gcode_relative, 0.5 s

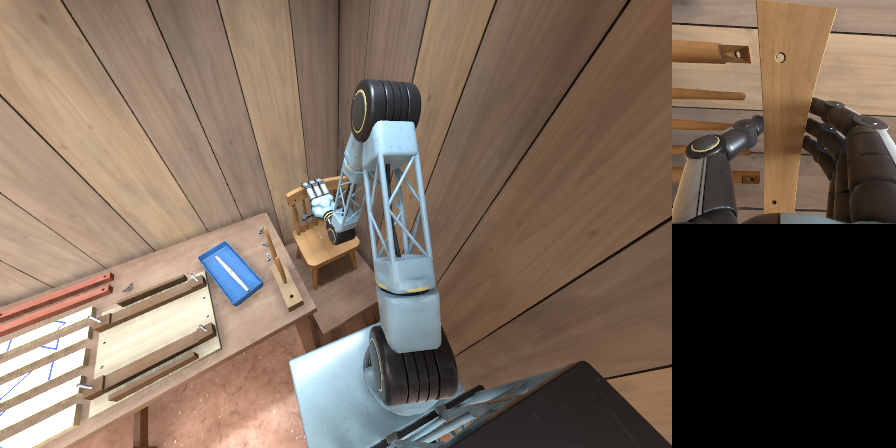R 792 -15 527, 99 12 0, 0 -1 100, 49, tips 0 -36 175, 30 36 178, 0 36 178, -30 36 178. Camera 15 173 1162, 63 -25 -73, -37 -93 0

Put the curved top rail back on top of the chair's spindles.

G91 G1 X26.4 Y3.7 Z-4.5 A-0.2 B-1.2 C0.6 S34.1
